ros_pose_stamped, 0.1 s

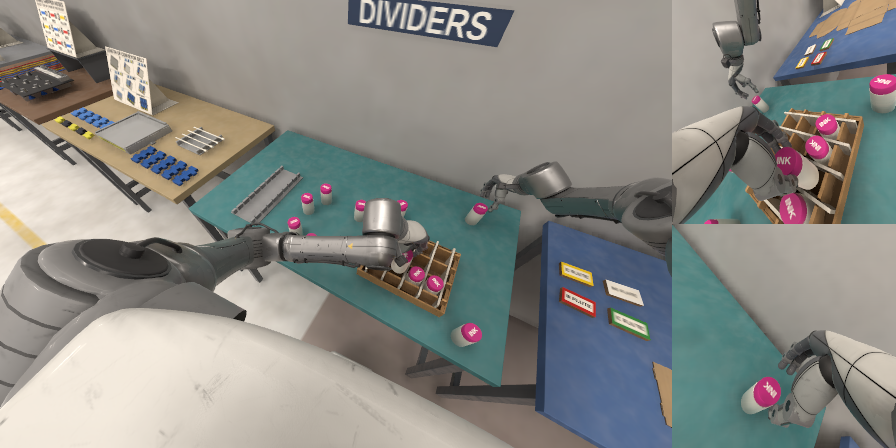R 856 -251 123, 0 0 -100, 97 24 0, 56, tips 13 14 134, 26 87 136, 7 87 135, -10 43 71. L 493 -25 160, 0 0 -100, -73 68 0, 38, tips 14 -23 134, 26 -77 135, 6 -78 135, -11 -47 60. Base. Camera 125 29 735, 54 24 -81, 41 -91 0
right_pose: {position: {x: 0.8562, y: -0.2513, z: 0.1225}, orientation: {x: 0.615, y: 0.788, z: -0.002, w: 0.001}}
right_gripper: {position: 0.0561}
right_thumb: {thumb_x: 0.0127, thumb_y: 0.0145, thumb_z: 0.1341}
right_index: {index_x: 0.0261, index_y: 0.0868, index_z: 0.1357}
right_middle: {middle_x: 0.0072, middle_y: 0.0867, middle_z: 0.1352}
right_ring: {ring_x: -0.0103, ring_y: 0.0433, ring_z: 0.0710}
left_pose: {position: {x: 0.4932, y: -0.0250, z: 0.1596}, orientation: {x: -0.401, y: 0.916, z: 0.001, w: 0.001}}
left_gripper: {position: 0.0383}
left_thumb: {thumb_x: 0.0140, thumb_y: -0.0228, thumb_z: 0.1338}
left_index: {index_x: 0.0258, index_y: -0.0767, index_z: 0.1351}
left_middle: {middle_x: 0.0065, middle_y: -0.0781, middle_z: 0.1351}
left_ring: {ring_x: -0.0111, ring_y: -0.0467, ring_z: 0.0601}
base: {forward: 0.0000, left: 0.0000, turn_left: 0.000}

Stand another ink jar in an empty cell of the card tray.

right_pose: {position: {x: 0.8558, y: -0.2502, z: 0.1175}, orientation: {x: 0.615, y: 0.788, z: -0.001, w: 0.001}}
right_gripper: {position: 0.0562}
right_thumb: {thumb_x: 0.0125, thumb_y: 0.0146, thumb_z: 0.1341}
right_index: {index_x: 0.0254, index_y: 0.0875, index_z: 0.1357}
right_ring: {ring_x: -0.0103, ring_y: 0.0432, ring_z: 0.0710}
left_pose: {position: {x: 0.4931, y: -0.0235, z: 0.1583}, orientation: {x: -0.401, y: 0.916, z: -0.001, w: 0.001}}
left_gripper: {position: 0.0234}
left_thumb: {thumb_x: 0.0136, thumb_y: -0.0429, thumb_z: 0.1287}
left_index: {index_x: 0.0244, index_y: -0.0677, index_z: 0.1328}
left_middle: {middle_x: 0.0063, middle_y: -0.0679, middle_z: 0.1318}
left_ring: {ring_x: -0.0111, ring_y: -0.0468, ring_z: 0.0602}
base: {forward: 0.0001, left: -0.0001, turn_left: 0.000}
